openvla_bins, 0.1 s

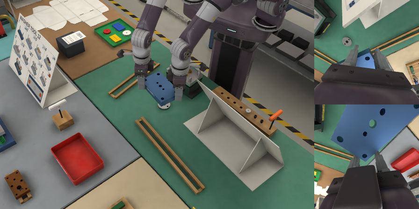R -62 -95 1317, -2 66 75, -9 75 -66, 47. L 89 -47 1276, 1 67 74, -8 74 -67, 47. Base. Camera 1974, 0 -67 -74

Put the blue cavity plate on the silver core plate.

128 128 128 128 128 128 118 128 128 128 128 128 128 120 126 125 128
